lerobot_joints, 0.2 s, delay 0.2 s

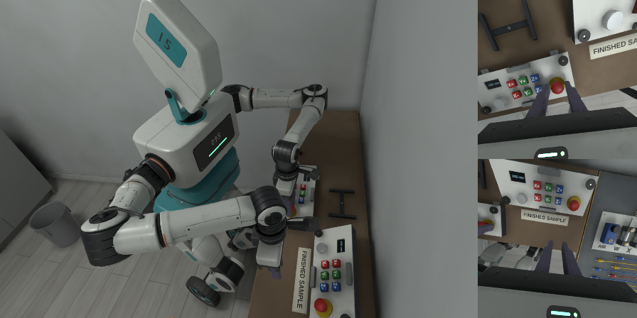R joints 128 42 -121 97 -63 84 28, 468 -230 169, 0 0 -100, 32 -95 0, 23. L joints 91 20 -89 108 -89 91 -80, 379 29 63, 1 0 -100, 21 -98 0, 40. Torso joints 246. Base. Camera 664 -516 868, -48 57 -67, 84 53 -16
{"right_j1.pos": 128.0, "right_j2.pos": 41.6, "right_j3.pos": -120.8, "right_j4.pos": 96.9, "right_j5.pos": -62.9, "right_j6.pos": 83.9, "right_j7.pos": 27.7, "right_grip.pos": 18, "left_j1.pos": 91.2, "left_j2.pos": 20.1, "left_j3.pos": -88.7, "left_j4.pos": 108.1, "left_j5.pos": -88.8, "left_j6.pos": 91.2, "left_j7.pos": -79.8, "left_grip.pos": 32, "t1.pos": 245.9, "forward.pos": 0.0, "left.pos": 0.0, "turn_left.pos": 0.0}

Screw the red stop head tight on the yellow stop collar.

{"right_j1.pos": 128.0, "right_j2.pos": 41.6, "right_j3.pos": -120.8, "right_j4.pos": 96.9, "right_j5.pos": -62.9, "right_j6.pos": 83.9, "right_j7.pos": 27.7, "right_grip.pos": 18, "left_j1.pos": 91.1, "left_j2.pos": 20.0, "left_j3.pos": -88.7, "left_j4.pos": 108.0, "left_j5.pos": -88.6, "left_j6.pos": 91.4, "left_j7.pos": -24.7, "left_grip.pos": 32, "t1.pos": 246.1, "forward.pos": 0.0, "left.pos": 0.0, "turn_left.pos": 0.0}
